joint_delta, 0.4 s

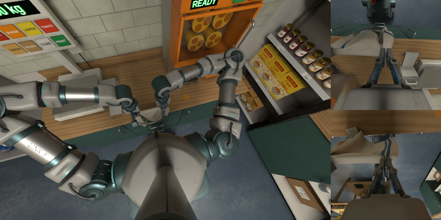R joints 105 31 -89 133 -76 88 -79, 292 -67 210, 0 0 -100, 0 -100 0, 3. L joints 136 28 -119 135 -62 61 89, 290 86 211, -1 0 -100, 0 100 0, 3. Torso joints 410. Base. Head -16 69. Camera 48 -15 808, 35 -10 -93, -27 -96 0

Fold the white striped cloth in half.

R430498442372403481375502 L406471431374429473421497 T501 B500500500
